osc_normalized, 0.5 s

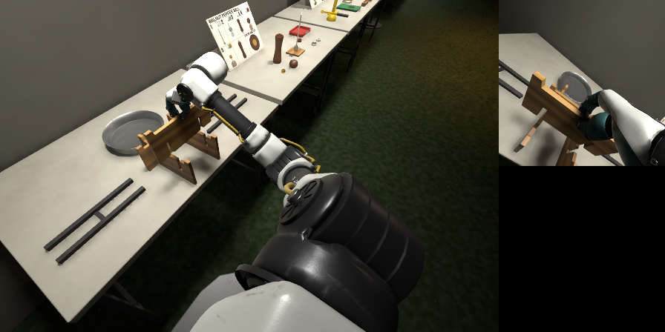R 541 -415 251, 12 1 -99, 99 8 12, 5, tips 16 47 122, 23 68 124, 7 67 125, -10 43 56, -22 42 50. Base. Head -55 50. Camera 36 -68 702, 37 -52 -77, -82 -57 0

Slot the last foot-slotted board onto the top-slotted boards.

[-0.036, -0.078, -0.085, 0.025, 0.022, 0.048, 1.00, 0.000, 0.000, 0.000, 0.000, 0.000, 0.000, 0.000, 0.000, 0.000, 0.000, 0.000, 0.000, 0.000, 0.000, 0.000, 0.000, 0.000, 0.000, 0.000, 0.000]
